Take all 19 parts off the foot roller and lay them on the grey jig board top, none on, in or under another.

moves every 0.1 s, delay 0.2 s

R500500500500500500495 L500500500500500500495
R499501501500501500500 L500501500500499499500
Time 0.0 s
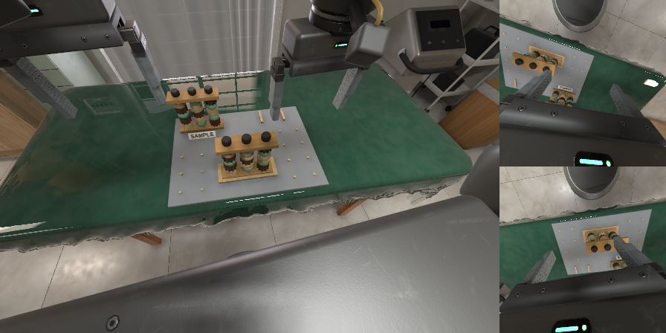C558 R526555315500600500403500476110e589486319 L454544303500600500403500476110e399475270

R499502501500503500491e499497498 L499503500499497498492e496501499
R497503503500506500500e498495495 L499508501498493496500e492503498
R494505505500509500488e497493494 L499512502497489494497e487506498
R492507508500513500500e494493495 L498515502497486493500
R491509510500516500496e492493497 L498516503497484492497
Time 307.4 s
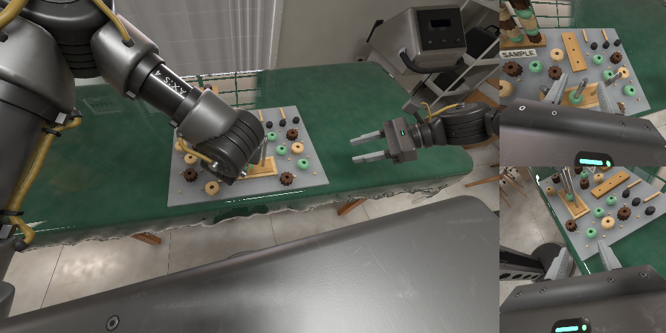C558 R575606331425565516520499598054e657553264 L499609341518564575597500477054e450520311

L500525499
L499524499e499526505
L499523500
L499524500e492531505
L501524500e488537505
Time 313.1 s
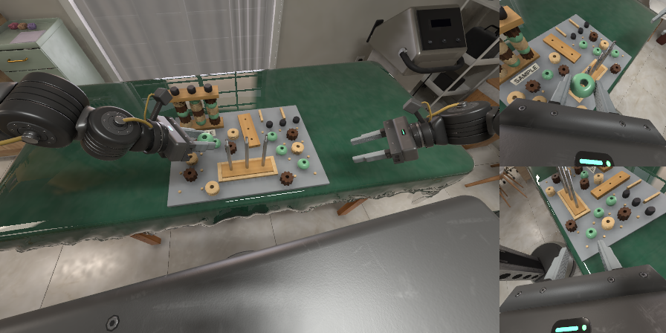C558 R575605331425565516520499598054e657553264 L470597330559564549563500423042e368543287

L477540482500492500500
L478541482500491500500
L479542483500491500500e485541470
L480542483500490500500
L483538486500492500500
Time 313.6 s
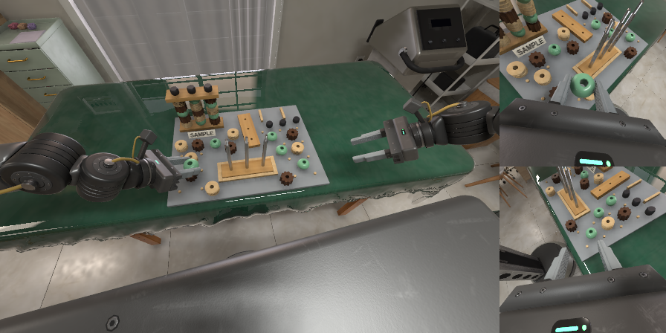C558 R575606331425565516520499598054e657553264 L458617321552564556573500432042e358563274

L487535490500495500500
L493528496
L498523498
L500520499
L500518500
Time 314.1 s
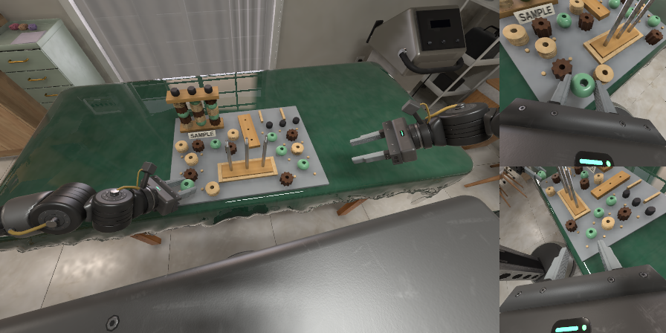C558 R575606331425565516520499598054e657553264 L453634317547564560578500438042e356580260

L500515500
L499512500
L500508500
L500504500
hold
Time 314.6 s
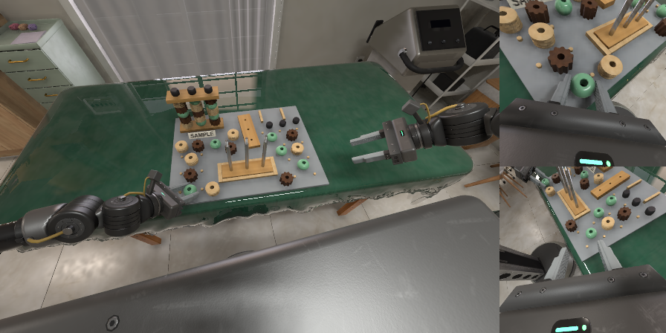C558 R575606331425565516520499598054e657553264 L452642317547564560578501438042e357586257

hold
L500500500500500500514
L500500500500500500512
hold
hold
hold
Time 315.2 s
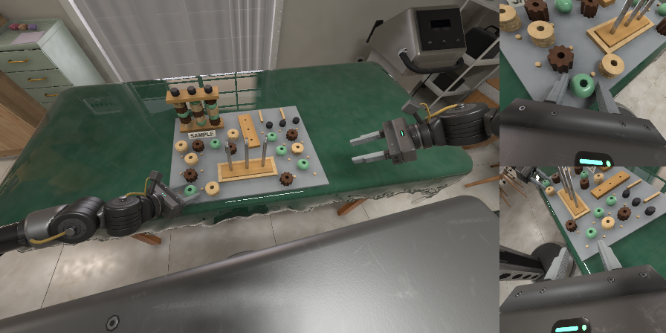C558 R575606331425565516520499598054e657553264 L452642317547564560578500438054e357587257

hold
L499495499e498494503
L498490497
L498482496
L497477496
L492473498
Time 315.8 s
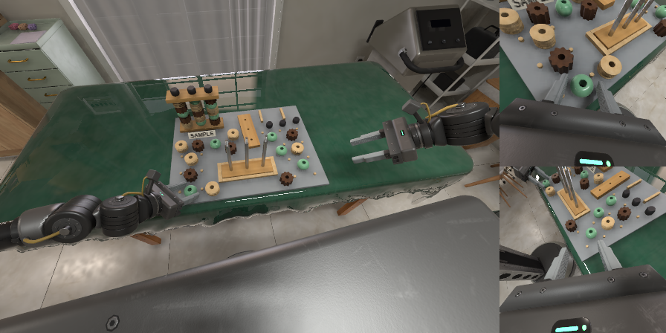C558 R575606331425565516520499598054e657553264 L452638316548564560578500438054e355583257

L487473499500502500500
L480475502500507500500
L474478505499512500526
L469480507499513500500
L468480507500513500500
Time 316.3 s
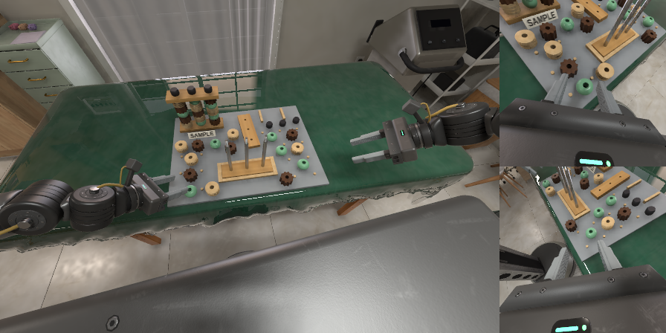C558 R575606331425565516520499598054e657553264 L445626316551564557574501433054e351572256

L468480508500513500500
L469480508500513500500
L471481508500512500500e495481489
L474482507500511500500
L481487505500508500500
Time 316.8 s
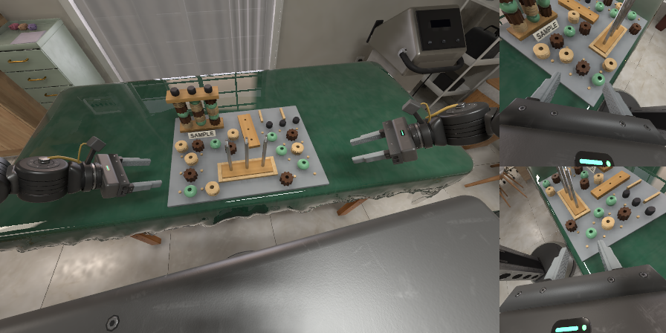C558 R575606331425565516520499598054e657553264 L428614321564564542555500417080e344557244

L488492503500505500500
L494496501
hold
L500500500
hold
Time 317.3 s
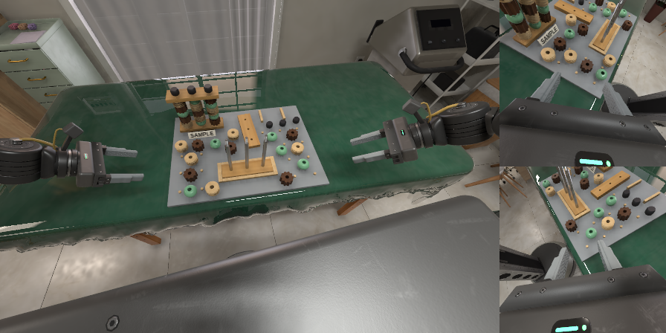C558 R575606331425565516520499598054e657553264 L422610322567564537548501412080e344554243

hold
hold
hold
hold
hold
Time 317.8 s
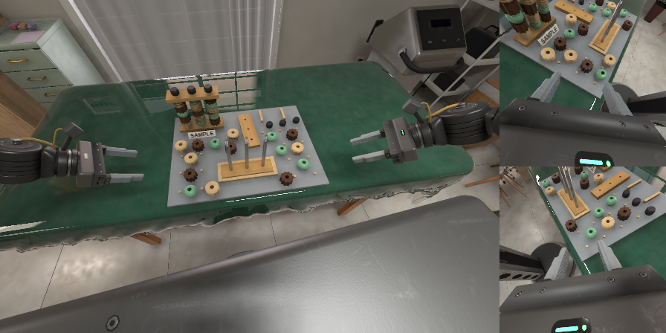C558 R575606331425565516520499598054e657553264 L422610322567564537548500412080e344554243

hold
hold
hold
hold
hold
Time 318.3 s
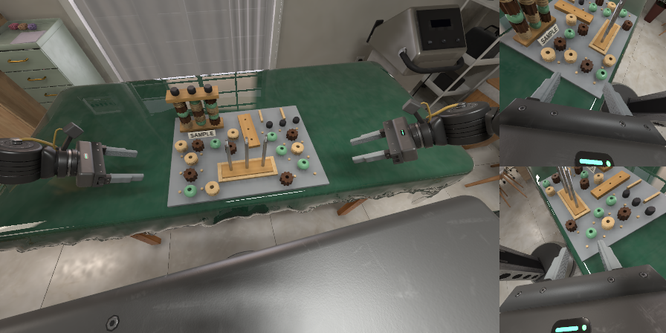C558 R575606331425565516520499598054e657553264 L422610322567564537548500412080e344554243

done
